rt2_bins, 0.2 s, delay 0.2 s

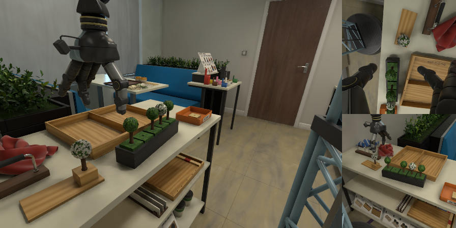R 461 -197 227, 0 0 -100, 97 -26 0, 107, tips 0 -70 176, 30 125 157, 0 60 178, -30 122 160. Camera 175 214 364, 19 -92 -34, -97 -22 4

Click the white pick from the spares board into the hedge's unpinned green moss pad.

0 134 140 115 128 128 129 114 128 132 128 128 128 128 128 128 128 128 128 128
